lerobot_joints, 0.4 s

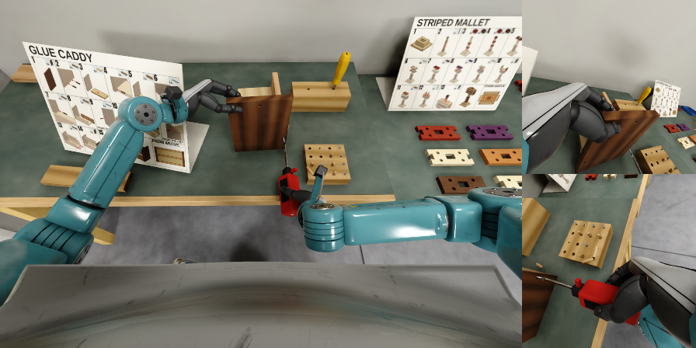R joints 44 33 -95 124 5 -91 -153, 352 -83 858, 63 54 -56, 4 -74 -67, 36, tips 14 20 124, 20 70 126, 4 71 125. L joints 26 23 -25 97 63 -45 41, 528 57 991, -2 -90 -44, -100 0 4, 11, tips 16 -33 124, 23 -59 125, 4 -60 125. Torso joints 372. Base. Head 0 62. Camera 111 0 1409, 47 0 -88, 0 -100 0
{"right_j1.pos": 43.8, "right_j2.pos": 33.4, "right_j3.pos": -95.0, "right_j4.pos": 124.2, "right_j5.pos": 4.7, "right_j6.pos": -91.3, "right_j7.pos": -152.6, "right_grip.pos": 37, "right_thumb_x.pos": 14.1, "right_thumb_y.pos": 19.8, "right_thumb_z.pos": 124.2, "right_index_x.pos": 20.4, "right_index_y.pos": 70.3, "right_index_z.pos": 125.6, "right_middle_x.pos": 3.8, "right_middle_y.pos": 70.8, "right_middle_z.pos": 125.0, "left_j1.pos": 25.7, "left_j2.pos": 23.0, "left_j3.pos": -24.9, "left_j4.pos": 96.5, "left_j5.pos": 62.5, "left_j6.pos": -44.9, "left_j7.pos": 41.5, "left_grip.pos": 12, "left_thumb_x.pos": 16.5, "left_thumb_y.pos": -33.2, "left_thumb_z.pos": 123.7, "left_index_x.pos": 22.8, "left_index_y.pos": -59.2, "left_index_z.pos": 125.4, "left_middle_x.pos": 4.5, "left_middle_y.pos": -59.9, "left_middle_z.pos": 124.6, "t1.pos": 371.8, "forward.pos": 0.0, "left.pos": 0.0, "turn_left.pos": 0.0, "pan.pos": -0.1, "tilt.pos": 61.9}

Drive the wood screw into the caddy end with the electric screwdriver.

{"right_j1.pos": 43.9, "right_j2.pos": 33.3, "right_j3.pos": -94.8, "right_j4.pos": 124.1, "right_j5.pos": 4.8, "right_j6.pos": -91.3, "right_j7.pos": -152.6, "right_grip.pos": 21, "right_thumb_x.pos": 21.1, "right_thumb_y.pos": 51.8, "right_thumb_z.pos": 114.2, "right_index_x.pos": 20.1, "right_index_y.pos": 49.5, "right_index_z.pos": 118.8, "right_middle_x.pos": 4.5, "right_middle_y.pos": 58.9, "right_middle_z.pos": 121.0, "left_j1.pos": 25.8, "left_j2.pos": 23.0, "left_j3.pos": -25.0, "left_j4.pos": 96.2, "left_j5.pos": 62.9, "left_j6.pos": -44.9, "left_j7.pos": 40.9, "left_grip.pos": 0, "left_thumb_x.pos": 16.5, "left_thumb_y.pos": -32.2, "left_thumb_z.pos": 123.7, "left_index_x.pos": 22.8, "left_index_y.pos": -58.2, "left_index_z.pos": 125.4, "left_middle_x.pos": 4.5, "left_middle_y.pos": -58.9, "left_middle_z.pos": 124.6, "t1.pos": 371.8, "forward.pos": 0.0, "left.pos": 0.1, "turn_left.pos": 0.0, "pan.pos": -0.1, "tilt.pos": 61.9}
